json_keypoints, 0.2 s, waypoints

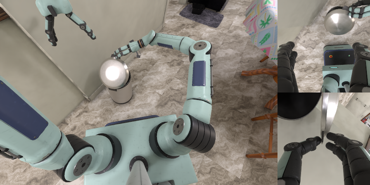R 699 32 529, -5 93 -37, -61 26 74, 12, tips 0 -18 177, 15 16 178, -15 17 178. L 566 216 802, 0 0 -100, 0 -100 0, 152, tips 0 92 177, 15 -91 178, -15 -91 178. Camera 33 -11 1166, 45 -8 -89, -17 -98 0
{"right": {"points": [705.4, -79.4, 573.1, 709.0, 27.9, 517.1, 689.3, 36.2, 540.9], "thumb": [0.0, -18.0, 176.8], "index": [15.2, 16.4, 178.0], "middle": [-15.2, 16.5, 178.0]}, "left": {"points": [565.8, 216.3, 921.6, 565.9, 130.1, 801.6, 565.8, 302.4, 801.6], "thumb": [0.0, 92.1, 176.6], "index": [15.2, -90.6, 178.0], "middle": [-15.2, -90.6, 178.0]}}

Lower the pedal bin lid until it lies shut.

{"right": {"points": [720.2, -90.6, 543.1, 723.8, 20.4, 495.0, 706.8, 27.6, 520.6], "thumb": [0.0, -17.6, 176.5], "index": [15.2, 16.1, 177.9], "middle": [-15.2, 16.1, 177.6]}, "left": {"points": [565.7, 216.3, 921.8, 565.7, 130.2, 801.8, 565.6, 302.5, 801.8]}}
